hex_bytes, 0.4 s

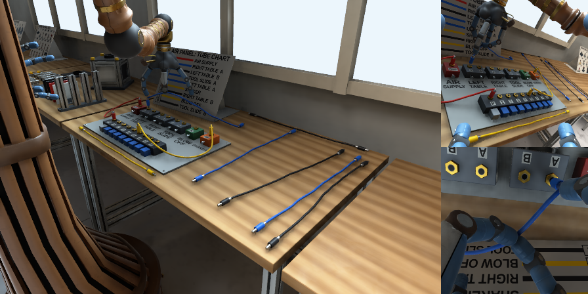R -248 389 1349, -5 100 -1, -13 0 99, 0, tips 0 -9 165, 80 0 179, 0 8 166, -116 0 177. L -664 261 1173, 98 -2 19, 5 -95 -32, 195, tips 0 110 179, 110 0 179, 0 -109 179, -109 0 179. Camera 505, 0 44 90, 100 0 0

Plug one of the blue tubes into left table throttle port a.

7F7802829800800800FFF800800800800800800800800800800800800800800800800800800000800800800800800800800800800800800800
